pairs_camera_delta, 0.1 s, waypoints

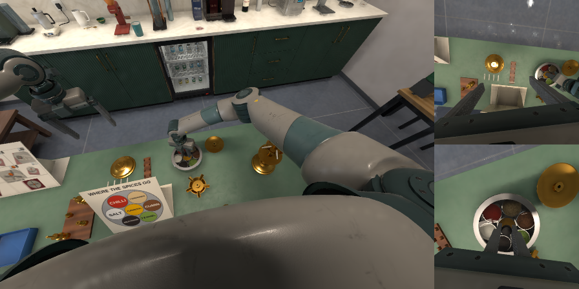R -186 60 881, 0 50 86, 98 19 -10, 27. L -494 -63 585, 0 50 87, 89 -40 23, 128. Base. Head -12 60. Camera 865, 0 -50 -87

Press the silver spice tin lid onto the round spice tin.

R: position x=+0 y=+0 z=-1 rotation rx=+0.4 ry=-0.3 rz=-0.4 grip=-10 | L: position x=+0 y=+0 z=+0 rotation rx=+0.1 ry=+0.3 rz=+0.5 | base forward=+0 left=+0 turn_left=+0.0 | head pan=+0.1 tilt=-0.8
